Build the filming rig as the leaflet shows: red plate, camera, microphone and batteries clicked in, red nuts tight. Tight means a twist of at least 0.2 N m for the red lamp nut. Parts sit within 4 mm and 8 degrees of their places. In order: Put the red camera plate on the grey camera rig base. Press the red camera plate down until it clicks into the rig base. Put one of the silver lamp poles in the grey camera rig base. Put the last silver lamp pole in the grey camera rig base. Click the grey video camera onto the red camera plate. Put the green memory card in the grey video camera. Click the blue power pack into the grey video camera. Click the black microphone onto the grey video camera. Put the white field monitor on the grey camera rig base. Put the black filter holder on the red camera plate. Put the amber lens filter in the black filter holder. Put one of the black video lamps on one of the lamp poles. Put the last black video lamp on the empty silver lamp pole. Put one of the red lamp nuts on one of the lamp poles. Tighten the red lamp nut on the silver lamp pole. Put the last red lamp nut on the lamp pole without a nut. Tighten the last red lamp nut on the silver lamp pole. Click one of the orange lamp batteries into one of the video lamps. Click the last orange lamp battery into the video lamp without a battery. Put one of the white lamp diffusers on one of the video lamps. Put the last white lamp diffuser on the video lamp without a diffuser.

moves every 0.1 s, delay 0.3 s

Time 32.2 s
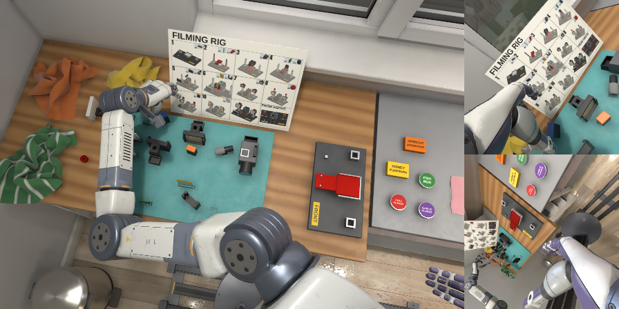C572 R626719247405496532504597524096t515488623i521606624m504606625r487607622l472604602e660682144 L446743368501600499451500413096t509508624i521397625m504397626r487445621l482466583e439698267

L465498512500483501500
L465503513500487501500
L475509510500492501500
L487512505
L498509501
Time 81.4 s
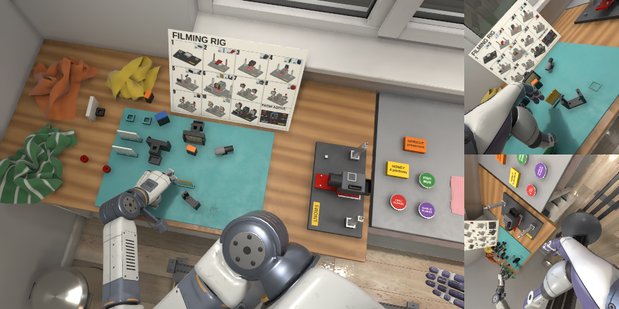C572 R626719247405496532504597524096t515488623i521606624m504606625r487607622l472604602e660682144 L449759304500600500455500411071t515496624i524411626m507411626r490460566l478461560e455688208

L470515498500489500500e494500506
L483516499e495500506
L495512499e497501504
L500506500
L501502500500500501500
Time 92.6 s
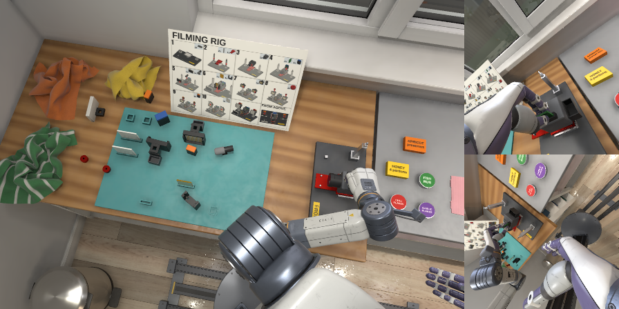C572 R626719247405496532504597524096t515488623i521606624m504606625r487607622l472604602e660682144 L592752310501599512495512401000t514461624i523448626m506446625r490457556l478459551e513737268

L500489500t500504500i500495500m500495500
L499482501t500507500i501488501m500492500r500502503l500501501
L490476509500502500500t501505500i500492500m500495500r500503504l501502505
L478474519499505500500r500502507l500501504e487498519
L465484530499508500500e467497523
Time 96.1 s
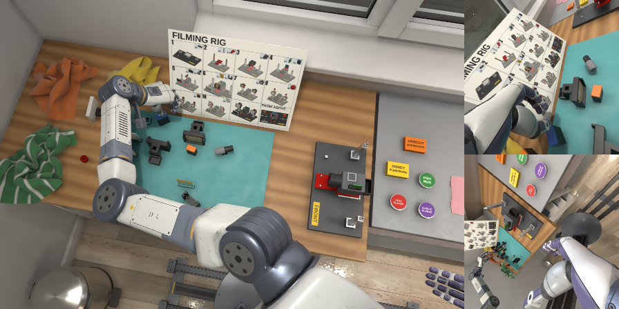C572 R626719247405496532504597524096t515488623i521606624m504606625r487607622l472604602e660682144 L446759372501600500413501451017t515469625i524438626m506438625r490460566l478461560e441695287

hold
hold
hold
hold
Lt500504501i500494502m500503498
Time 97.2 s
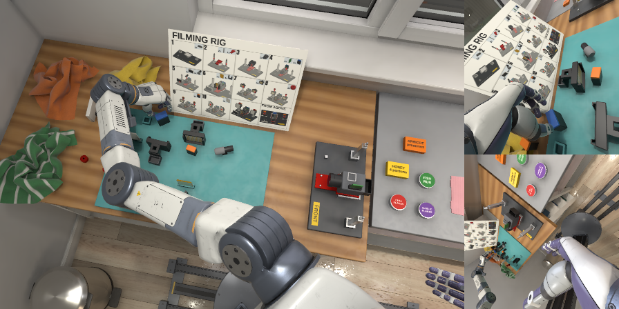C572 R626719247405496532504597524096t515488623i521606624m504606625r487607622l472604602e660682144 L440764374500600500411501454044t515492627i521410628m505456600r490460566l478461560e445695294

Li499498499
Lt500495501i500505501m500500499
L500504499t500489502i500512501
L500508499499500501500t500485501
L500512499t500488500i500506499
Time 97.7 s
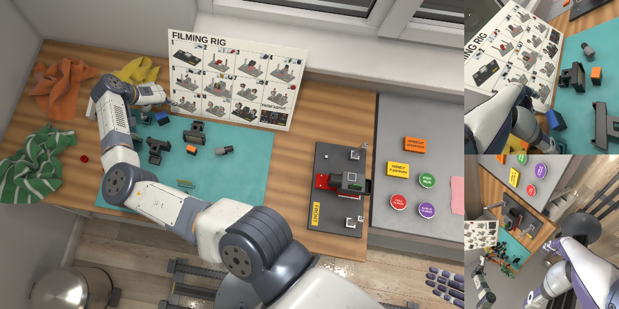C572 R626719247405496532504597524096t515488623i521606624m504606625r487607622l472604602e660682144 L440764374500600500411501454070t515512623i515397625m506456575r490460566l478461560e445695294

L501511500t500491500i500507499
L501512500t500498500i500499500
L501513500t500494500i500506500m500500499r500500499l501499499
L500512500t500497500i500504500m500500501r501500500l501500500
L500510500i500503500m500500501r501500500
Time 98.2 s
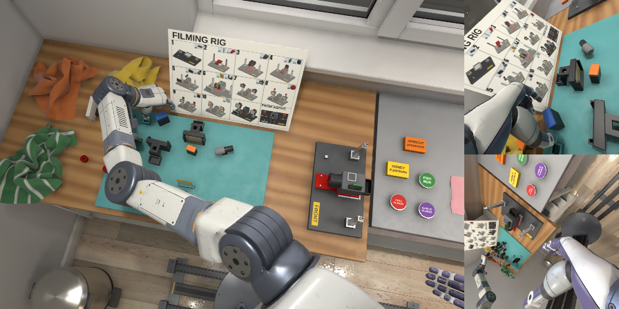C572 R626719247405496532504597524096t515488623i521606624m504606625r487607622l472604602e660682144 L440769374500600499411499454044t515494625i515413626m506456574r490460566l478461560e446696295

Li500500499r500500501
Lt500491499i500509499m500500498r499500498l500500499
L500500500t500498500i500502500m500500499r499500500l500499500
Lt500493500i500508500m500500499r500500499l500500499
Lt500503500i500497500m500500501r500500501l500500501
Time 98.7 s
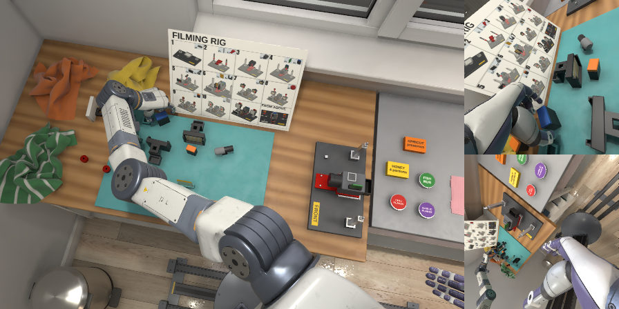C572 R626719247405496532504597524096t515488623i521606624m504606625r487607622l472604602e660682144 L441773374500600499411499454040t515491625i515416626m506456575r491460566l479461560e448698297

Lt500497500i500505500
Lt500497500i500505500
Li500505500
Lt500495500i500505500
Lt500495500i500505500
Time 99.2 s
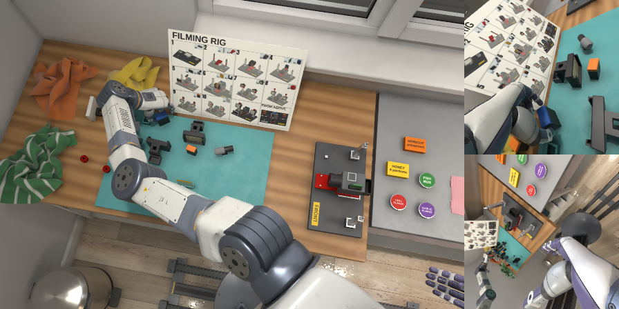C572 R626719247405496532504597524096t515488623i521606624m504606625r487607622l472604602e660682144 L441773374500600499411499454031t515486624i515423625m506456574r490460566l479461560e448698297

hold
Lt500499500i500501500
Lt501491498i501508498m500500499r500500499l500500498
Lt501482496i502517496m500500497r500500497l501500497
Lt502477494i503522493
Lm500500497r500500497l501499497
L500500500t502477494i503523493m500500497r500500497
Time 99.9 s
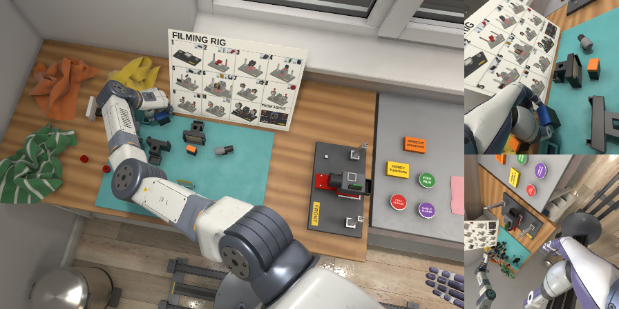C572 R626719247405496532504597524096t515488623i521606624m504606625r487607622l472604602e660682144 L441773374500600500411499454023t515481625i515429625m506457574r490460566l479461560e448698297

Lm500500497l501500498
Lm500500497r500500497l500500498
hold
L500499500m500500497r500499497l500500498
L500495500
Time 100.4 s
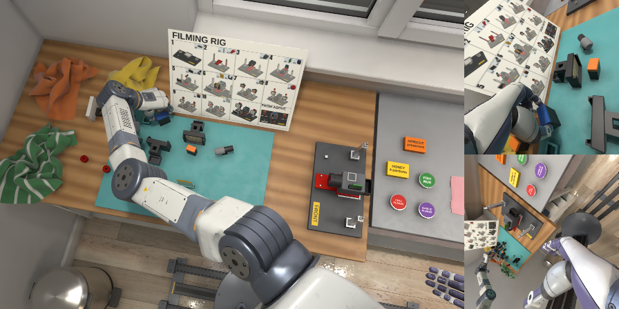C572 R626719247405496532504597524096t515488623i521606624m504606625r487607622l472604602e660682144 L441773374500600499411499454021t515479624i516430625m506456569r490460562l479460555e448698297

L502488499m500500497r500499498l500499498
L509473497500498500500e484491479
L519462494500496500500e478489468
L534461489500494500500m500499498r500499499l500499499e479491460
L547469483500492499500e484497459
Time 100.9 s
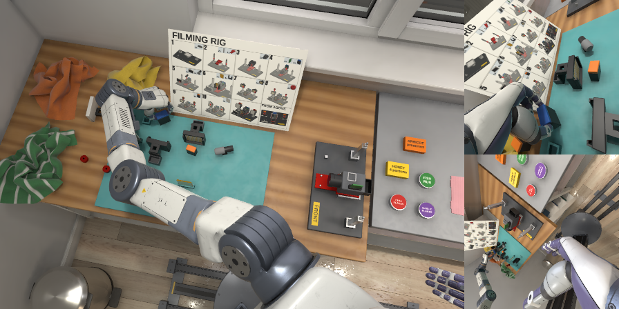C572 R626719248405496532504597524096t515488623i521606624m504606625r487607622l472604602e660682144 L441770374499600499411499453021t515479624i516430625m506456565r490459558l479460552e447697296

L556476482500491499500e488498462
L558481482500491499500r499499499
L559482483500491499500e498506475
L558483483500491499500e505514479
L559482483500490499500
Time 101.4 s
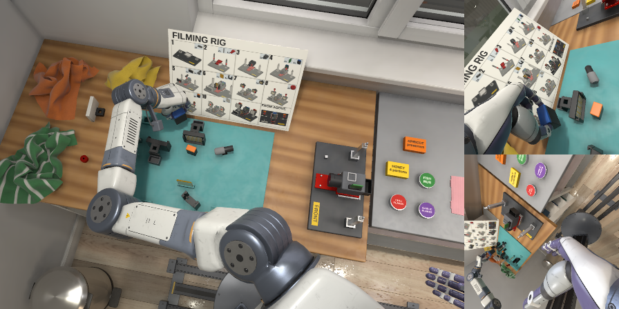C572 R626719247405496532504597524096t515488623i521606624m504606625r487607622l472604602e660682144 L460755368499600499418499443021t515479624i516430625m506455563r490458557l478458551e439694279

L560482483500490499500
L559483483500491499500
L558484483500491499500
L558485483500491499500
L559485483500490500500
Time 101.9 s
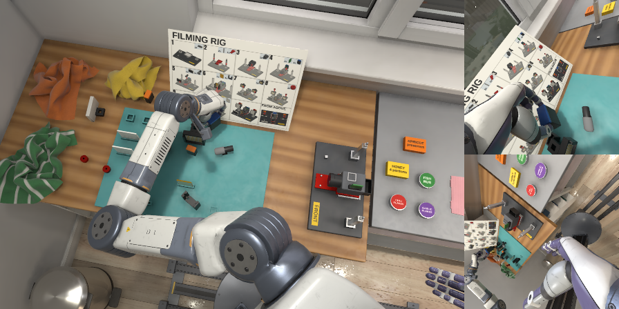C572 R626719247405496532504597524096t515488623i521606624m504606625r487607622l472604602e660682144 L488747360500600500427500431021t515479624i516430625m506455562r490458556l478458551e439697270

L559486484500490500500
L560487484500491500500
L559489483500491499500
L559490482499491500500
L559492482499490500500e539527532
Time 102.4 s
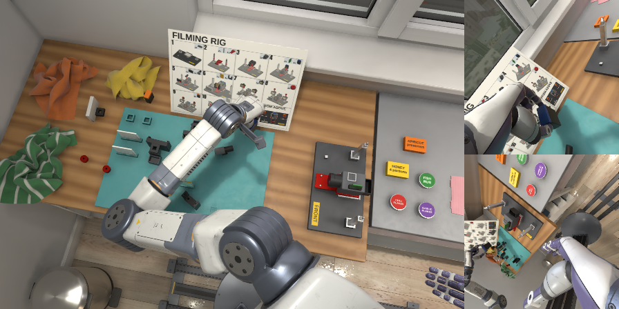C572 R626719247405496532504597524096t515488623i521606624m504606625r487607622l472604602e660682144 L517740352500600500439500421021t515479624i516430625m506455562r490458556l478458551e444703274

L560494482500491500500
L560498480500491500500
L559499479500491500500
L558500477500491500500
L558499476500491500500
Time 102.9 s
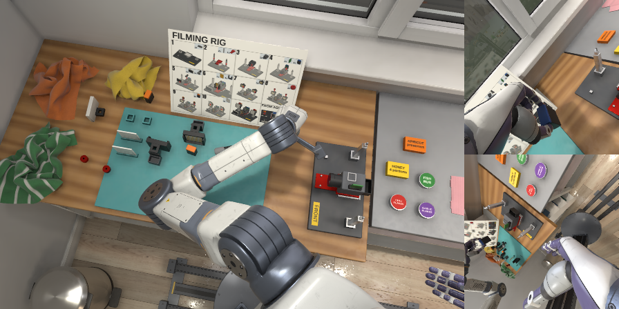C572 R625719247405496532504597524096t515488623i521606624m504606625r487607622l472604602e660682144 L545736344500600500452500412021t515479624i516430625m506455562r490458556l478458551e460715288

L559499474500491500500
L558498472499491500500
L556499469500491500500
L554500467500491500500t503477494
L553501466500491500500e561505488
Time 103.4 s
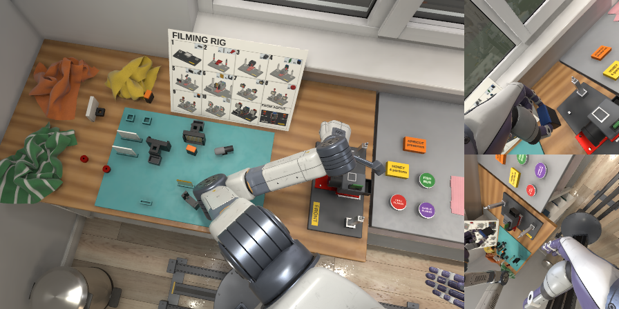C572 R626719247405496532504597524096t515488623i521606624m504606625r487607622l472604602e660682144 L573736333500600500466500406021t515479624i516430625m506455562r490458556l478458551e490727296

L552504467500491500500e555500491
L543517472500493500500e538500488
L532530478500495499500e520503484
L516534488e502505485
L505529495e494504490
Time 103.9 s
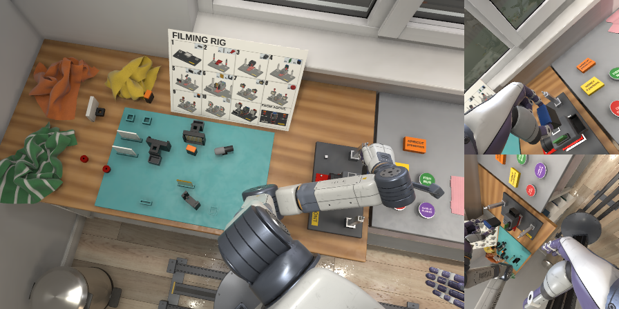C572 R626719247405496532504597524096t515488623i521606624m504606625r487607622l472604602e660682144 L601738316499600500482500402021t516479624i516430625m506455562r490458556l478458551e525731291

L499520500e492502495
L498513500500500500500e494501498
hold
L500502500
hold
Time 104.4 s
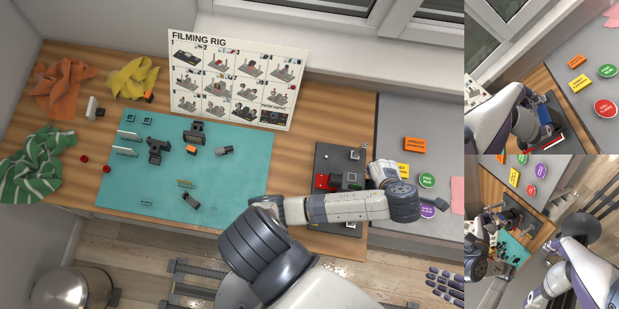C572 R625719247405496532504597524096t515488623i521606624m504606625r487607622l472604602e660682144 L605750313500600500484500401021t516479624i516430625m506455562r490458556l478458551e524733286

hold
hold
L498500501
L497501501500499501500
L496503501
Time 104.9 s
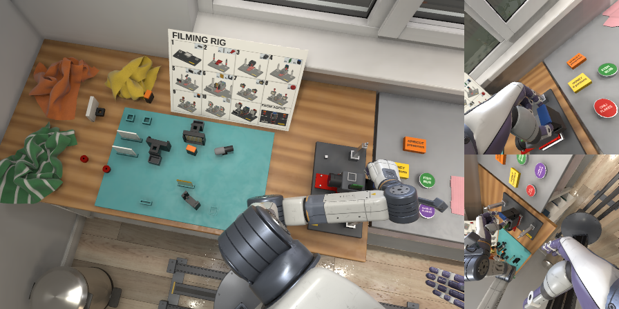C572 R626719247405496532504597524096t515488623i521606624m504606625r487607622l472604602e660682144 L605751313500600500484500401021t516479624i516430625m506455562r490458556l478458551e524733286

L496503501501499501500
L496503501501499501500
L498501500
L500502500
L501503499
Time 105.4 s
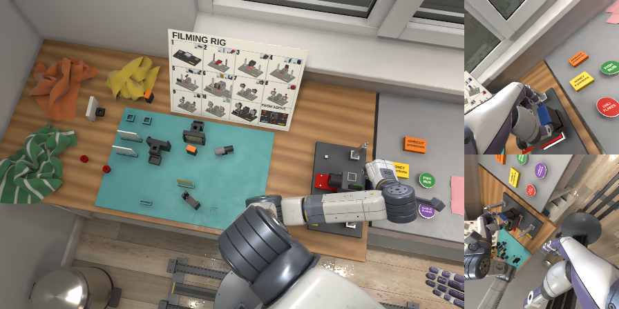C572 R626719247405496532504597524096t515488623i521606624m504606625r487607622l472604602e660682144 L604752314499600501485501401021t516479624i516430625m506455562r490458556l478458551e523733286

L500505500
L500506500
L500507501
L500506500
L499506500
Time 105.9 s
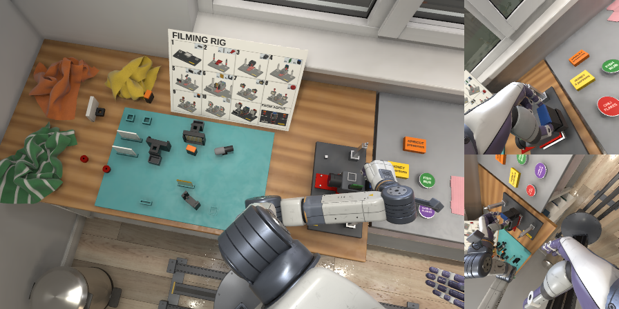C572 R626719247405496532504597524096t515488623i521606624m504606625r487607622l472604602e660682144 L604753314498600501486501401021t516479624i516430625m506455562r490458556l478458551e522733286

L499506500
L499507500
L499507500
L499507500
L499507500
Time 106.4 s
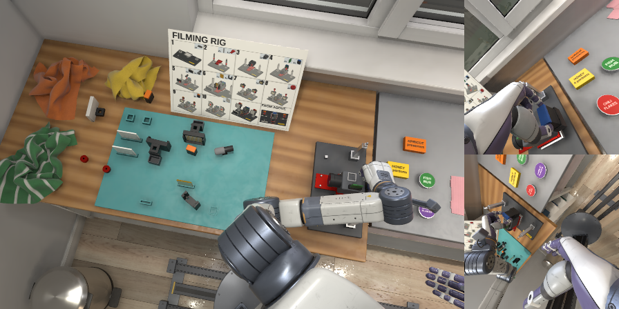C572 R626719247405496532504597524096t515488623i521606624m504606625r487607622l472604602e660682144 L603756314498600501486501401021t516479624i516430625m506455562r490458556l478458551e521734285

L500499500
hold
hold
hold
hold
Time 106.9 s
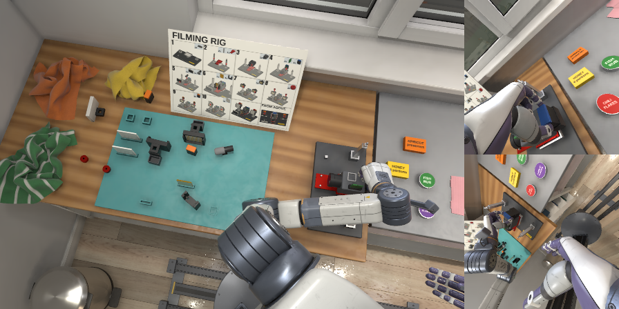C572 R626719247405496532504597524096t515488623i521606624m504606625r487607622l472604602e660682144 L603757314498600501486501401021t516479624i516430625m506455562r490458556l478458551e520734284

hold
L499500500
L499503500
L499506500
L499508500
L499509500
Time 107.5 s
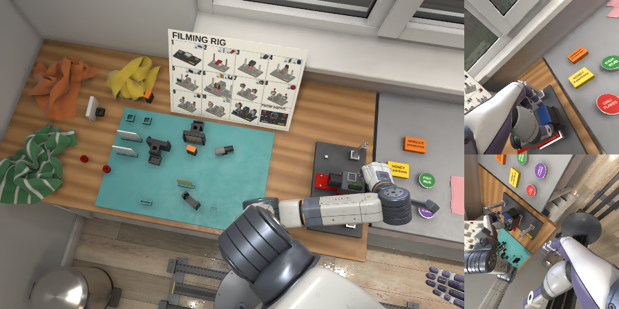C572 R626719247405496532504597524096t515488623i521606624m504606625r487607622l472604602e660682144 L603757314498600501486501401021t516479624i516430625m506455562r490458556l478458551e521734284

L499509501
hold
L499506500
L499506500
L499507500
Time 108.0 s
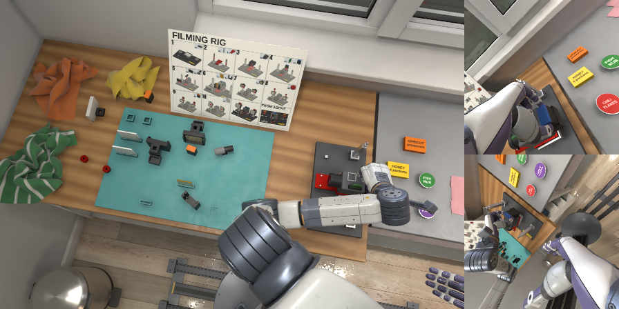C572 R626719247405496532504597524096t515488623i521606624m504606625r487607622l472604602e660682144 L603759314499600501486501401021t516479624i516430625m506455562r490458556l478458551e520734284

L499507501
hold
hold
L498504500t501487497i501513497
L498502500500500500500t500499500i500501500
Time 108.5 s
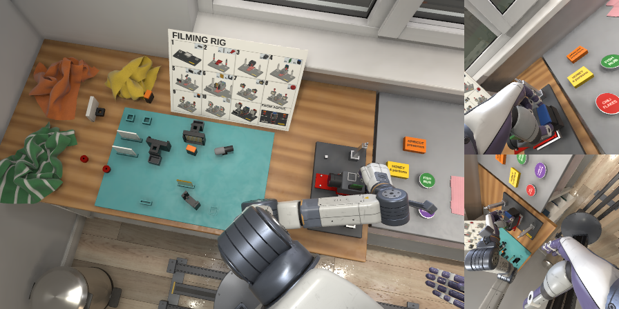C572 R625719247405496532504597524096t515488623i521606624m504606625r487607622l472604602e660682144 L604760314499600501486501401021t516479624i516430625m506455562r490458556l478458551e520734284

L498500500t500502500i500498500
L498498500t500504500i500496500
L498491500t500508500i500491500m500501502r500501502l500501501
L498481500500501500500t499520500i500479500m500501506r500501504l501502503
L492467502500504500500t499516500i499483500m500500507l501502506
L482459505500509500500m500500506r500501506l500500504
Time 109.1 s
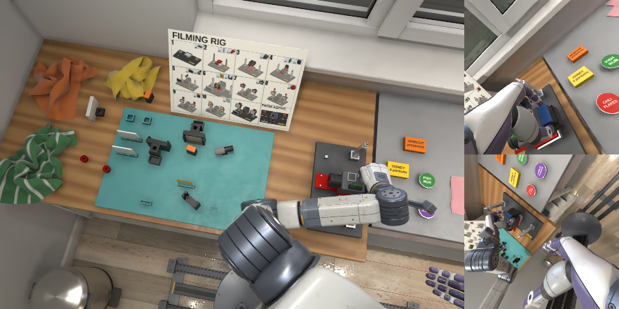C572 R626719247405496532504597524096t515488623i521606624m504606625r487607622l472604602e660682144 L603759314499600501486501401028t516484624i516425625m506456563r490458556l478459551e519734284

L465466511500513500500m500500506l500500502e466495522
L451481515500516500500r500501505l500500502e444492523
L444497517499517500500m500500503r500500502
L442505517499518500500r500500502
L443509517500518500500l501500501
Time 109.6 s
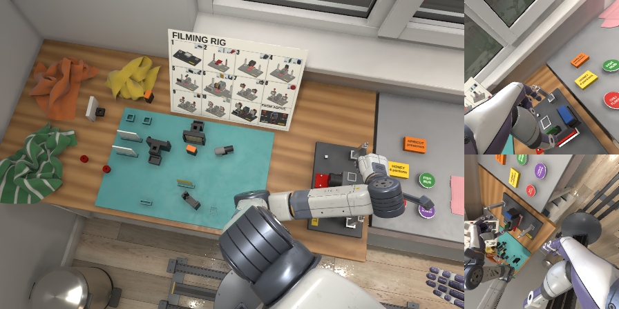C572 R626719247405496532504597524096t515488623i521606624m504606625r487607622l472604602e660682144 L592744317499600501471501404052t516500624i515408625m506457573r490460564l478460557e509732291

L444510518500518500500l501500501
L444510518500517500500
L444510518499517500500l500500501
L444509517500517500500
L444509517499517500500e437427502
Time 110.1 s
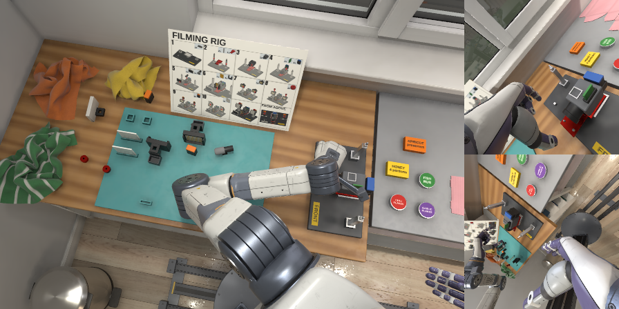C572 R626719247405496532504597524096t515488623i521606624m504606625r487607622l472604602e660682144 L564748325500600501444501417052t515500624i515408625m506456574r490460566l479461559e469717296

L446510516499517500500e450436491
L447511516499517500500e460449481
L446511517500517500500e468459476
L444510518500517500500e476462480
L446510518500517500500e482465486
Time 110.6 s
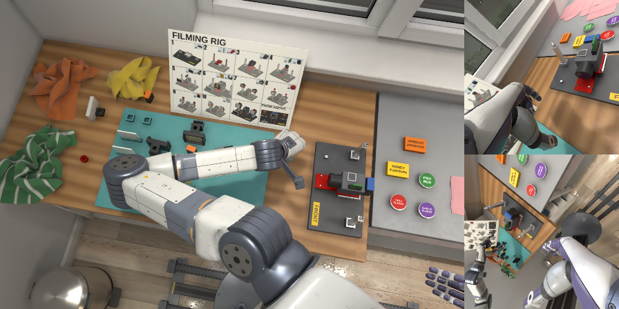C572 R625719247405496532504597524096t515488623i521606624m504606625r487607622l472604602e660682144 L540752332500600500424500435052t515500624i515408625m506456574r490460566l478461559e444691297

L449510518500516500500e488480485
L451511518500515500500e493499480
L449510517500516500500e497518472
L451510515500516500500e502530471
L456512512500514500500e507536475
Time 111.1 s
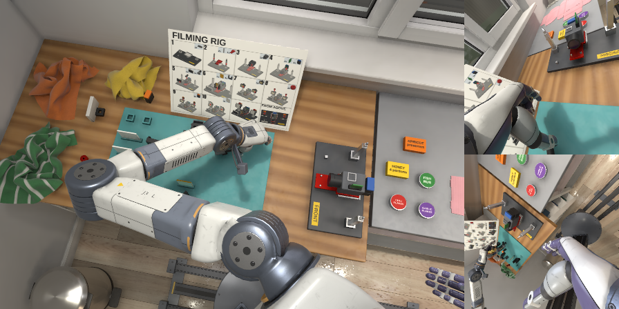C572 R626719247405496532504597524096t515488623i521606624m504606625r487607622l472604602e660682144 L514757340500600500409500458052t515500624i515408625m506456574r490460566l478461559e433674288

L468515509500509500500e510533483
L482517505500505500500e510526490
L494515502e507517496
L500508500e503507499
Le501502500
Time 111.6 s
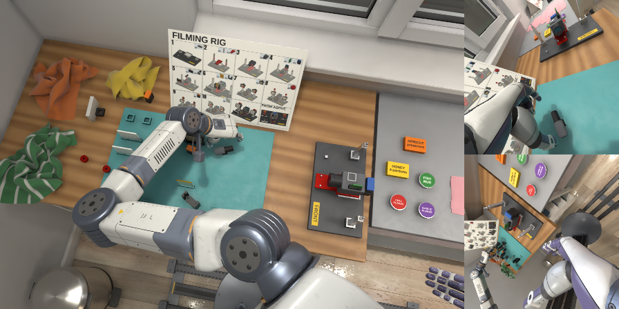C572 R625718247405496532504597524096t515488623i521606624m504606625r487607622l472604602e660682144 L494762346500600500403500477052t515500624i515408625m506456574r490460566l478461559e435687276

hold
hold
L500511499
L500521498
L500528498500499500500
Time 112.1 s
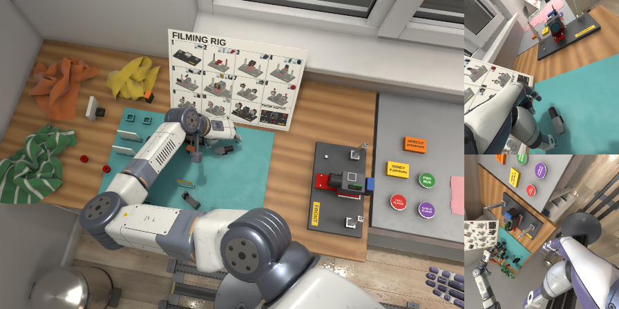C572 R626719247405496532504597524096t515488623i521606624m504606625r487607622l472604602e660682144 L493765346500600500402500478052t515500624i515408625m506456574r490460566l478461559e437691275

L500526499
L500521500
L500513500
L500507500
hold
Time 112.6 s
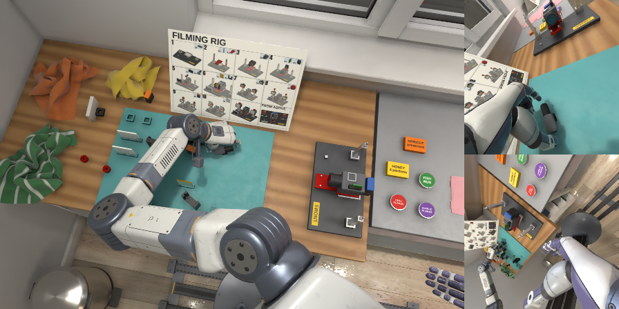C572 R626719247405496532504597524096t515488623i521606624m504606625r487607622l472604602e660682144 L494775346500600500403500477052t515500624i515408625m506456574r490460566l478461559e439696275

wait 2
Lt500494500i500506500
hold
Lt500494500i500506500
Lt500495500i500506500
Lt500495500i500505500
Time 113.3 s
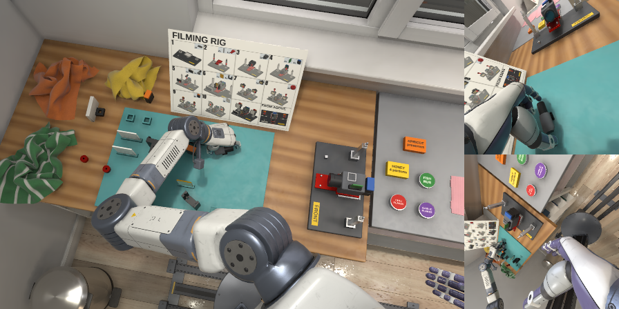C572 R626719247405496532504597524096t515488623i521606624m504606625r487607622l472604602e660682144 L494778346500600500403500477051t515499624i515409625m506456574r490460566l478461559e440698275

Lt500495500i500505500
hold
Lt500488500i501512500m500500498r500500498l501500498
Lt501481499i502519498m500500497r500500497
Lt501479498i502520497m500500497l501500497
Lt501478498i501521497m500500497r500500497
Lm500500497r500500497l501500498
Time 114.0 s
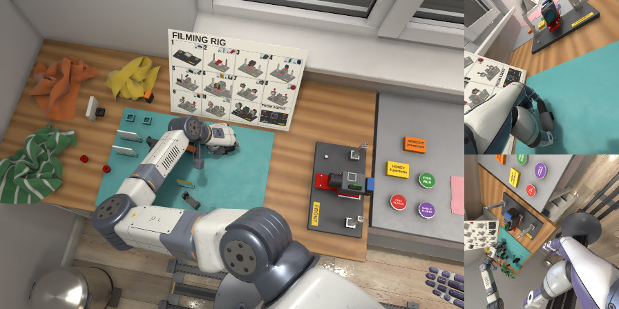C572 R626719247405496532504597524096t515488623i521606624m504606625r487607622l472604602e660682144 L493778346500600500403500477039t515491624i515418626m506456573r490460565l479461558e440698275

Lm500500497l500500498
Lt502478497m500500497r500500497l500500498
hold
L500499500m500500497r500499497l500499498
L500495500
L501489500m500500497r500499498l500499498
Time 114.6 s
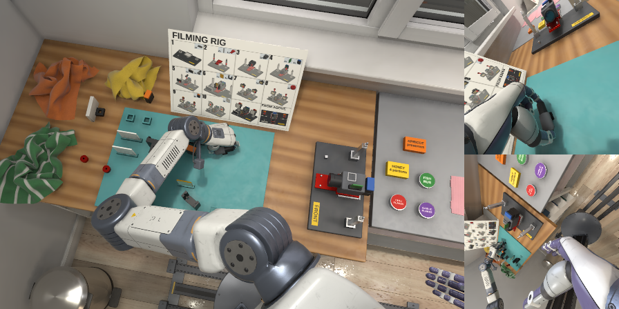C572 R626719247405496532504597524096t515488623i521606624m504606625r487607622l472604602e660682144 L493778346500600500403500477038t515490625i515418625m506456567r490460560l479460554e440698275

L507475498500502500500
L517464494500503500500
L532465490500505500500t500479497m500499499r500499499l500499499e497495501
L544474487500506500500e503504505
L552482486500506500500
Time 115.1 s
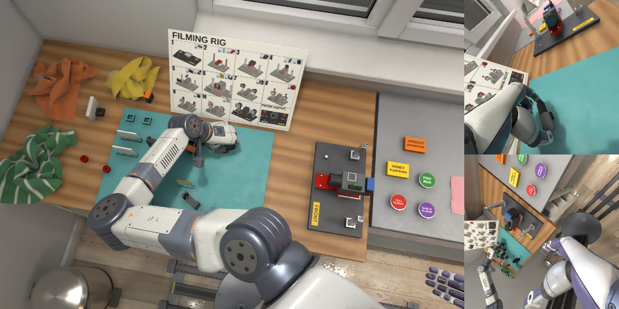C572 R626719247405496532504597524096t515488623i521606624m504606625r487607622l472604602e660682144 L495772345500600500402500478038t516490625i515418625m506456563r490459557l478459552e439696275

L555486486500506500500r499499499
L557488485500506500500
L556487484499506500500
L555486483499507500500
L554486483500507499500
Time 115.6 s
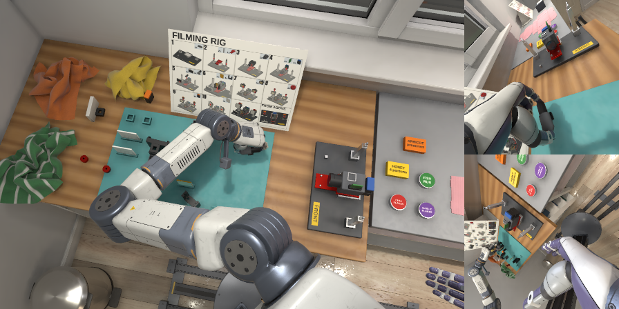C572 R626719247405496532504597524096t515488623i521606624m504606625r487607622l472604602e660682144 L517761339500600500401500487039t515490624i515418625m506455563r490458556l478458551e440695279

L555487483500506499500
L554488484500506499500
L555487483500506500500e534520528
L555487483500506500500e540525524
L556486482500506500500
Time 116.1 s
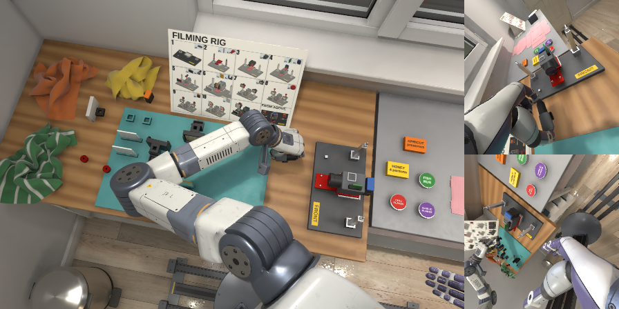C572 R626719247405496532504597524096t515488623i521606624m504606625r487607622l472604602e660682144 L544755332500600500400500498039t515490624i515418625m506455563r489458556l478458551e447698294

L556487483500506499500
L556487483500506499500
L555488484500506499500
L550492486500506500500
L543499489
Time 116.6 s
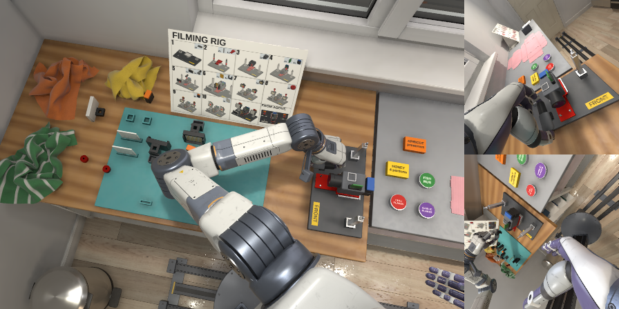C572 R626719247405496532504597524096t515488623i521606624m504606625r487607622l472604602e660682144 L570749324499600500400499508039t515490624i515418625m506455563r489458556l478458551e466709306

L527506493500502500500
L512510496
L502508499
L499504500
hold
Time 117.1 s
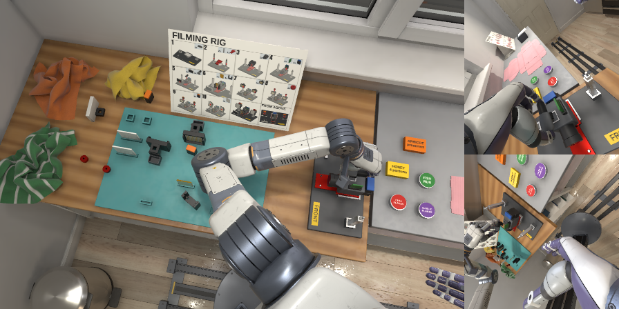C572 R626719247405496532504597524096t515488623i521606624m504606625r487607622l472604602e660682144 L590748319499600500401499515039t515490624i515418625m506455563r489458556l478458551e489718311

hold
hold
L500501500499501499500
L500503499
L500505499
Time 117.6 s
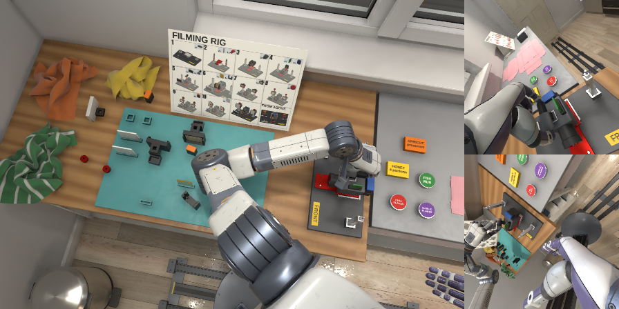C572 R626719247405496532504597524096t515488623i521606624m504606625r487607622l472604602e660682144 L590749319499600500401499515039t515490624i515418625m506455563r489458556l478458551e489719310

L501505499499500500500
L500505500
L500505500
L500504500
L500503500
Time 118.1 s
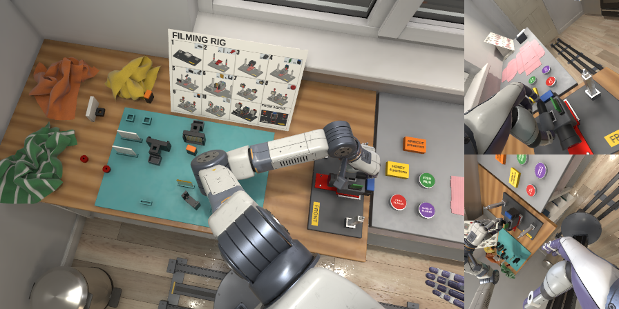C572 R626719247405496532504597524096t515488623i521606624m504606625r487607622l472604602e660682144 L590751318500600499401500516039t515490624i515418625m506455563r489458556l478458551e489719310

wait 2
L499501501t502484499i502516498
L498499502t500494500i500505500e499501498
L498498501t500501500i500499500
L499496500t500504500i500497500
L499489500t500506500i500496500
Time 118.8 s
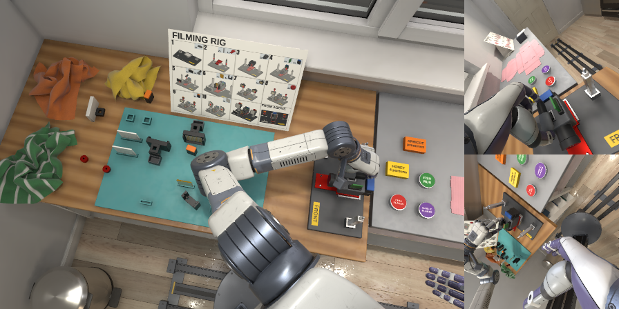C572 R626719247405496532504597524096t515488623i521606624m504606625r487607622l472604602e660682144 L590752319500600499401500516039t515491624i515418625m506455563r489458556l478458551e488719309

L499482500t500507500i500493500m500501505r500500503l501502502
L499476500t500504500m500502507r500501504l500501503
L500476499t500501500i500497500m500502508r500502507l501502506
L500483500m500500506r500500504l500501504
L500493500m500499504r500500504
